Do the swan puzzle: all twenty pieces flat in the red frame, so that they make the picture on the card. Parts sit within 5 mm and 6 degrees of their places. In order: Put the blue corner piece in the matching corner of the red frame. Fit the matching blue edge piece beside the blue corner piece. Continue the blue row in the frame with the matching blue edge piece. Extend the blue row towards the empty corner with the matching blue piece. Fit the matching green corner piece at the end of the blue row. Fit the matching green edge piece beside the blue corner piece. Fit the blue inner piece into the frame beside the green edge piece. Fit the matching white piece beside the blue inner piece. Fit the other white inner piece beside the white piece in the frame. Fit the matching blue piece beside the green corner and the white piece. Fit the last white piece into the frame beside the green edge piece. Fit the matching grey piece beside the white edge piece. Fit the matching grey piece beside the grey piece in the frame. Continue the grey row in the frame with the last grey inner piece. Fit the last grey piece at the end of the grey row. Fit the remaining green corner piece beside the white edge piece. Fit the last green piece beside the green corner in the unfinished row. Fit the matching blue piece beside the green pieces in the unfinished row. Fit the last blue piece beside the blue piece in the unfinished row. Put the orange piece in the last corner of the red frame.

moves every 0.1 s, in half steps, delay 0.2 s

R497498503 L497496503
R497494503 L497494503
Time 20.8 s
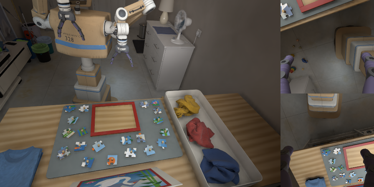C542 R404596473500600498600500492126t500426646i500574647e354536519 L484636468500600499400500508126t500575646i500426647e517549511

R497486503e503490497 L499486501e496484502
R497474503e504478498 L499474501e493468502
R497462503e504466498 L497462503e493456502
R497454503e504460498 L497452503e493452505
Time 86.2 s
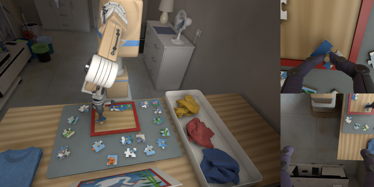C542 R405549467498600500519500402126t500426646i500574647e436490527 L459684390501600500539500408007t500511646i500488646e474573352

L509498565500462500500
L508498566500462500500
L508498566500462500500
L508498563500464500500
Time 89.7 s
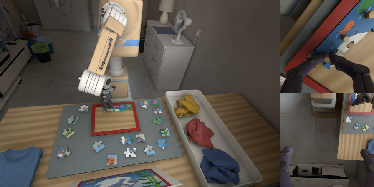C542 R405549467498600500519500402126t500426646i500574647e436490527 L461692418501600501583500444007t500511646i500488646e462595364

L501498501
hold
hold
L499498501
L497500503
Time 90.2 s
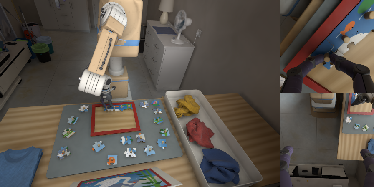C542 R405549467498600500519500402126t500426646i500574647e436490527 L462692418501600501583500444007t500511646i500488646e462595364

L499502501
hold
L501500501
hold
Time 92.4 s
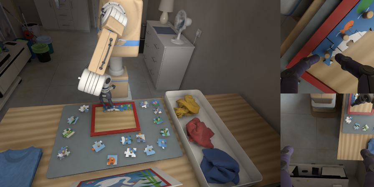C542 R405549467498600500519500402126t500426646i500574647e436490527 L461688418501600501583500444028t500523646i500478646e461594364

L501482501
hold
hold
hold
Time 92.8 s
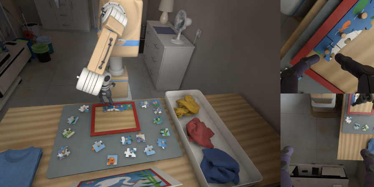C542 R405549467498600500519500402126t500426646i500574647e436490527 L461685418501600501583500444028t500523646i500478646e461593363

hold
L506498503500506500500
L512498505500510500500
L523496507500518500500
L532496510500526500500e514494496
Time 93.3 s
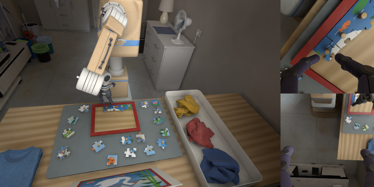C542 R405549467498600500519500402126t500426646i500574647e436490527 L462685418501600501582500442028t500523646i500478646e461593363

L540496512500534500500
L543498515500538500500
L546498514501538501500
L545498513501538501500
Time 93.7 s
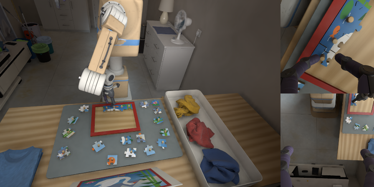C542 R405549467498600500519500402126t500426646i500574647e436489527 L469685420501600500568499427028t500523646i500478646e465593363

L545496513501540501500
L545496516501540501500e520512505
L542496513500540503500e523524513
L543498512499540501500e530534524
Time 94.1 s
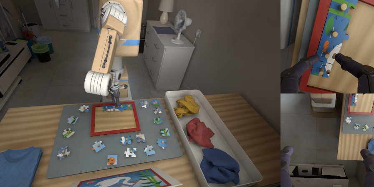C542 R405549467498600500519500402126t500426646i500574647e436489527 L479685422502600501545500411028t500523646i500478646e470594363

L542500510499540501500e536538529
L542500510500540503500e543540533
L542500510500540503500e553534531
L543500512500540503500e560526529
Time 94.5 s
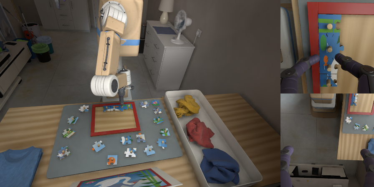C542 R405549467498600500519500402126t500426646i500574647e436489527 L488685424502600501518500402028t500523646i500478646e477601368

L543500512500540503500e562516526
L545500513499540501500e562510523
L545500513499540501500e562502521
L546498514499540501500e561498519
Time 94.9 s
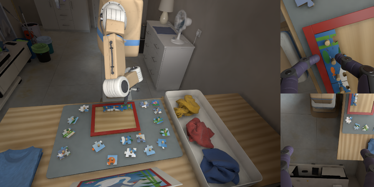C542 R405549467498600500519500402126t500426646i500574647e436489527 L496685426502600501493501400028t500523646i500478646e486605372

L547498513500540503500e558494517
L547496513500540503500e555490514
L546496512499540501500e553486513
L545498513500540500500e550484513
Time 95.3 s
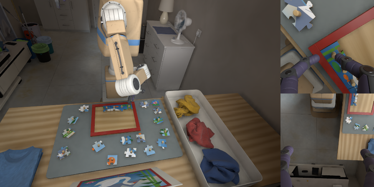C542 R405549467498600500519500402126t500426646i500574647e436489527 L507685428501600500461500408028t500523646i500478646e502604377

L546498514500540500500e547484513
L547498513500540500500e545482513
L547498513500540500500e545480513
L546498512500540500500e542480513
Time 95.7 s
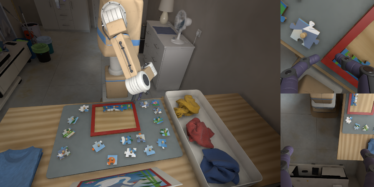C542 R405549467498600500519500402126t500426646i500574647e436489527 L517685430501600500436500423028t500523646i500478646e512601380

L545496513500538500500e540478515
L543496515500538500500e539478516
L545498513500540500500e538478518
L546498512500540500500
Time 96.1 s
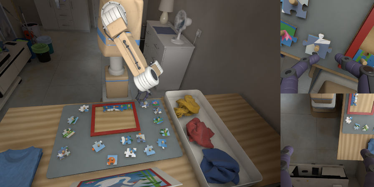C542 R405549467498600500519500402126t500426646i500574647e436489527 L525685432501600499419500441028t500523646i500478646e518598382

L543496512500538500500
L543496512500538500500
L546496512500540500500
L547498513500540500500
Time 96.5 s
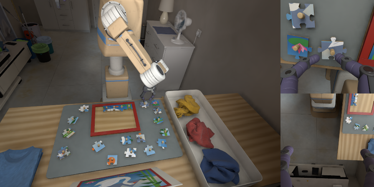C542 R405549467498600500519500402126t500426646i500574647e436489527 L535685434501600499405500470028t500523646i500478646e525595387

L543498512500538500500
L542496513500538500500
L539496511500536500500
L535498509500530500500
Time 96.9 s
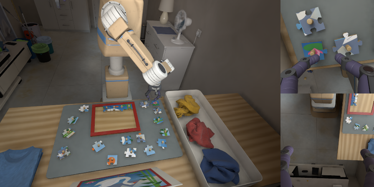C542 R405549467498600500519500402126t500426646i500574647e436489527 L545685436500600499400500499028t500523646i500478646e528595391

L526502507499522499500
L516506506499514499500
L506512503
L501516501
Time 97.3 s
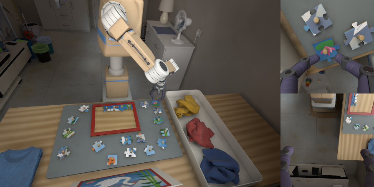C542 R405549467498600500519500402126t500426646i500574647e436489527 L551685437500600499402500519028t500523646i500478646e530595395

L499520501
L499522501
L499522501e487514502
L499520501
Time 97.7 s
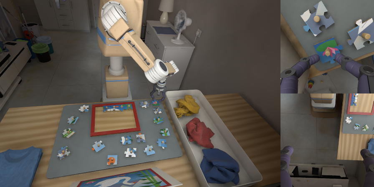C542 R405549467498600500519500402126t500426646i500574647e436489527 L552690437500600499402500520028t500523646i500478646e529597396

L499514501
L500508503
hold
hold
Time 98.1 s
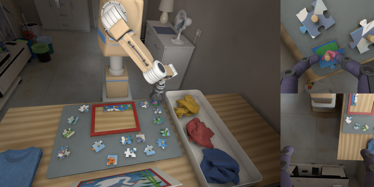C542 R405549467498600500519500402126t500426646i500574647e436489527 L552694437500600499402500520028t500523646i500478646e528599397

L499498501
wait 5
L499498501
hold
hold
hold
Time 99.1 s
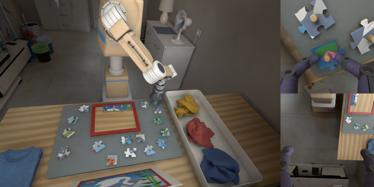C542 R405549467498600500519500402126t500426646i500574647e436489527 L552694437500600499402500520028t500523646i500478646e528599397

L500500503
L501502501t500495500i500504500
hold
Lt500495500i500505500
Lt500495500i500505500
Lt500495500i500504500
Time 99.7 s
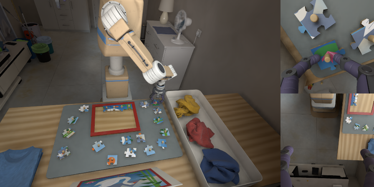C542 R405549467498600500519500402126t500426646i500574647e436489527 L552695437500600499402500520021t500518646i500481646e528599397

Lt500495500i500505500
Lt500495500i500505500
Lt500495500i500505500
Lt500499499i500502499
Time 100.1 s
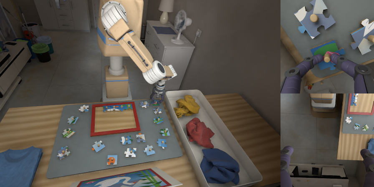C542 R405549467498600500519500402126t500426646i500574647e436489527 L552695437500600499402500520010t500513646i500486647e528599397

Lt500496498i500507497
Lt500493496i500511495
Lt500491496i500512494
Li500512495
Lt500495498i500508497
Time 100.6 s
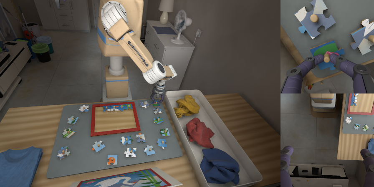C542 R405549467498600500519500402126t500426646i500574647e436489527 L552695437500600499402500520007t500511645i500488646e528599397

Lt500497499i500504499
L500496503
L500488503
L500476503i500505498
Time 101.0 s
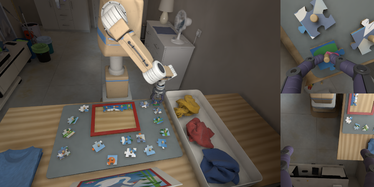C542 R405549467498600500519500402126t500426646i500574647e436489527 L552695437500600499402500520008t500512646i500487646e528599397

L500462500
L500454500
L497458500500496500500i500506498
L490468502500490500500t500495498i500507497
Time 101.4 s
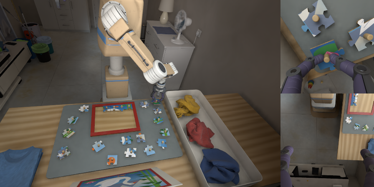C542 R405549467498600500519500402126t500426646i500574647e436489527 L552688437500600499402500520008t500512646i500487646e529597395

L480484498500482500500t500494498i500509497
L470494495499474501500t500497499i500505498
L461498492500468503500
L457498491501464501500
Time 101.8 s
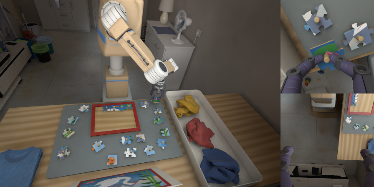C542 R405549467498600500519500402126t500426646i500574647e436489527 L548684437501600499400501508008t500512646i500487646e529595392

L454498491500460500500e494490476
L453498490500460500500
L456496493499460501500
L454498491499460501500
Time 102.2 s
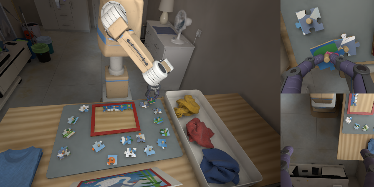C542 R405549467498600500519500402126t500426646i500574647e436489527 L539684435501600500402501480008t500512646i500487646e527594387

L456498493500460500500
L456498490500462500500
L456498493500462500500
L456498493500460503500
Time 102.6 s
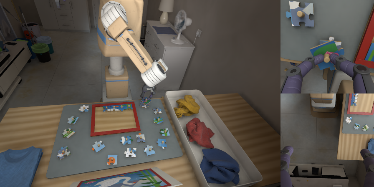C542 R405549467498600500519500402126t500426646i500574647e436489527 L530684433501600499412501453008t500512646i500487646e524594384

L456498493500460503500
L457498494500462500500
L456498493500460500500
L456496490500460500500
